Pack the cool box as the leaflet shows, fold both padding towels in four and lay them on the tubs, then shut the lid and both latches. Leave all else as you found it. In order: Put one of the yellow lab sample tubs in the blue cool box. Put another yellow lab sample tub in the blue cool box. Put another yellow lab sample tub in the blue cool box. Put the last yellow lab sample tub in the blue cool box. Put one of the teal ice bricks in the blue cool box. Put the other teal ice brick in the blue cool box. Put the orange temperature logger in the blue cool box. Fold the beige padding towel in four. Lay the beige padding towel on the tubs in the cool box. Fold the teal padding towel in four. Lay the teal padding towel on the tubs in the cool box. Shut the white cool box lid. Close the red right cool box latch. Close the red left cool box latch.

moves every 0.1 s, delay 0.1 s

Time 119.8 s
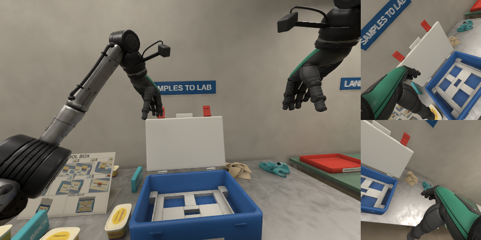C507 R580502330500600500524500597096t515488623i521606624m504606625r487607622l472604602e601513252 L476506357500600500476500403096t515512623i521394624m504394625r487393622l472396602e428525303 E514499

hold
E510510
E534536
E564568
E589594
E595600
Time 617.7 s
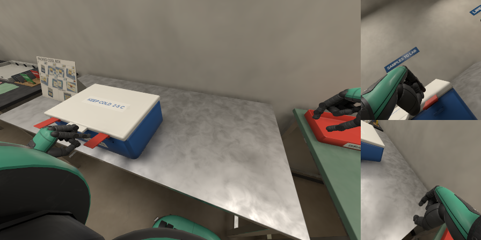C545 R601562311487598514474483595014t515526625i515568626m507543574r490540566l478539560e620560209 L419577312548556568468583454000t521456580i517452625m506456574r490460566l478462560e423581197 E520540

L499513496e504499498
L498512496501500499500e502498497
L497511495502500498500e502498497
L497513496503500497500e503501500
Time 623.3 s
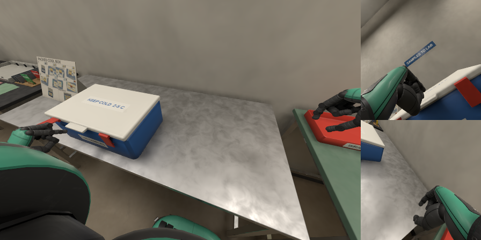C544 R601563311487598514474483595014t515526625i515568626m507543574r490540566l478539560e620560209 L392577319533547582483588456000t521456580i517452625m506456574r490460566l478462560e417582202 E520540

L467489514497492502500
L466491515497493502500e484502516
L466495516497492501500e485502518
L466498516497492501500
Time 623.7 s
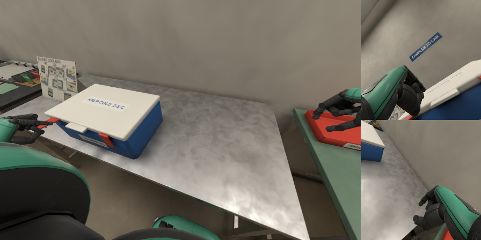C544 R601562311487598514474483595014t515526625i515568626m507543574r490540566l478539560e620560209 L378573325524552582486585450000t521456580i517452625m506456574r490460566l478462560e410582207 E520540

L466502516498492501500
L466505516499492501500
L467508516499492500500
L469509515499492500500e488499515
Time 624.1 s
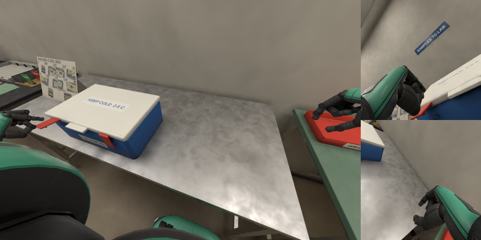C544 R601563311487598514474483595014t515526625i515568626m507543574r490540566l478539560e620560209 L364574332514554583491584446000t521456580i517452625m506456574r490460566l478462560e404582215 E520540

L474508512499493500500e491499512
L481506509500495501500e494500509
L490503505e497500506
Le499500501
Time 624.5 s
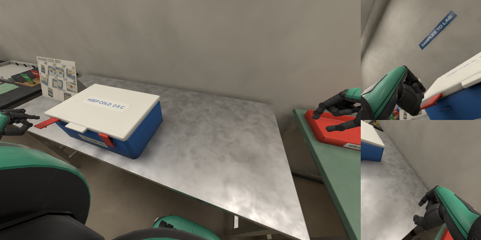C545 R601562311487598514474483595014t515526625i515568626m507543574r490540566l478539560e620560208 L354577336508555583495584445000t521456580i517452625m506456574r490460566l478462560e400582221 E520540

hold
hold
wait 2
L500499499
hold
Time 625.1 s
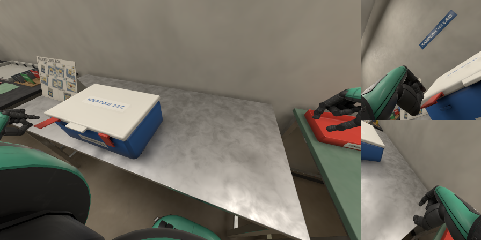C545 R601562311487598514474483595014t515526625i515568626m507543574r490540566l478539560e620560209 L353577336507555583495584445000t521456580i517452625m506456574r490460566l478462560e399582221 E520540

hold
L500500500
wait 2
L499504501
L499508501
L499510501
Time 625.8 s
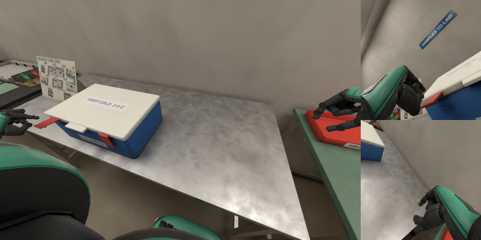C545 R601562311487598514474483595014t515526625i515568626m507543574r490540566l478539560e620560209 L353578336507555583495584445000t521456580i517452625m506456574r490460566l478462560e399582221 E520540

L500511499
L500512498501500500500
L499513496502500499500
L499513495504500499500
